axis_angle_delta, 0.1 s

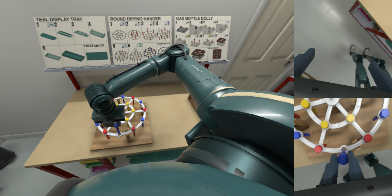R 389 -94 1022, 18 -11 -98, -51 -86 0, 20. L 406 398 1162, 0 0 -100, 0 -100 0, 110. Base. Head -37 42. Camera 96 -51 1412, 59 -45 -67, -61 -79 0

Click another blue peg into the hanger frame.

right position: 0.0 0.0 -0.5; rotation: -0.57 0.60 0.56 0.1; gripper: 0.0
left position: 0.0 0.0 0.0
base: 0.0 0.0 0.0
head: 0.1 0.0
